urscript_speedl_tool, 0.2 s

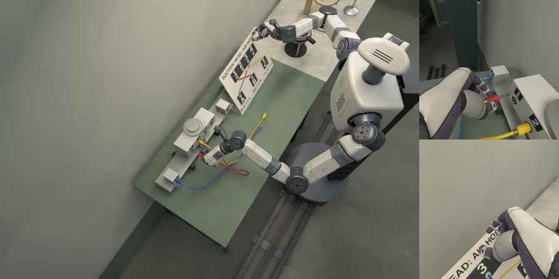R 157 1223 1215, -77 64 3, 5 0 100, 16, tips 15 25 124, 15 69 125, 6 44 74, -10 40 66, -21 39 60. L -129 1340 571, -54 76 36, 55 -1 83, 2, tips 18 -35 124, 16 -59 125, 7 -45 63, -10 -43 56, -22 -42 51. Base. Camera 1549, -6 90 44, 100 7 0

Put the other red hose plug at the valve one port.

speedl(in_tool([0.000, 0.000, 0.000, 0.00, 0.00, 0.00]), a=5) # right
rq_move(212) # right
set_thumb([0.000, 0.000, 0.000]) # right
set_index([0.000, 0.000, 0.000]) # right
set_middle([0.000, 0.000, 0.000]) # right
set_ring([0.000, 0.000, 0.000]) # right
set_little([0.000, 0.000, 0.000]) # right
speedl(in_tool([0.000, 0.000, 0.000, 0.00, 0.00, 0.00]), a=5) # left
rq_move(255) # left
set_thumb([0.000, 0.025, 0.015]) # left
set_index([0.000, -0.025, 0.015]) # left
set_middle([0.000, 0.000, 0.000]) # left
set_ring([0.000, 0.000, 0.000]) # left
set_little([0.000, 0.000, 0.000]) # left
set_base([0.000, 0.000, 0.00])
